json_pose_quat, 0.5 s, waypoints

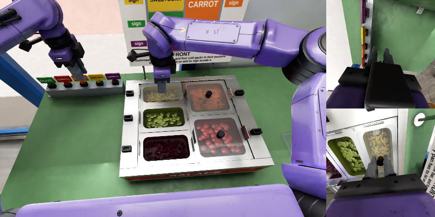R 483 -25 928, 0 0 -100, 100 0 0, 21. L 527 258 972, 1 0 -100, -100 0 -1, 21. Base. Head -4 58. Camera 119 -5 1361, 53 -4 -85, -7 -100 0
{"right": {"position": [0.483, -0.025, 0.928], "rotation": [0.000, -0.706, -0.708, 0.002], "gripper": 0.021}, "left": {"position": [0.527, 0.258, 0.972], "rotation": [0.002, -0.706, 0.708, -0.003], "gripper": 0.021}, "base": [0.000, 0.000, 0.000], "head": [-0.071, 1.012]}

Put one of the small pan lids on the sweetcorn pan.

{"right": {"position": [0.484, -0.024, 0.914], "gripper": 0.000}, "head": [-0.071, 1.010]}
